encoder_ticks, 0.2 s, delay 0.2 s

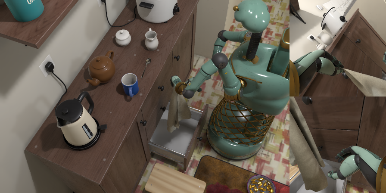R joints 58 28 63 105 -23 45 -21, 344 42 472, 0 73 -68, 100 -1 -1, 40, tips 13 13 105, 18 66 105, 3 66 105. L joints 161 -1 -38 128 -91 66 41, 380 208 749, 31 -20 -93, -72 59 -37, 0, tips 12 -34 105, 19 -42 105, 4 -38 105. Torso joints 379. Camera 16 1059 2068, 30 -46 -84, -90 -42 -10
2714,2366,2759,3246,1782,2558,1808,40,13,13,105,18,66,105,3,66,105,3881,2038,1612,3501,1015,2798,2518,0,12,-34,105,19,-42,105,4,-38,105,379

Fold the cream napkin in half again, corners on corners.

2677,2384,2761,3317,1797,2717,1795,40,12,12,104,18,65,105,4,66,105,3779,2012,1604,3521,1164,2749,2501,0,13,-46,101,17,-36,103,4,-35,103,379
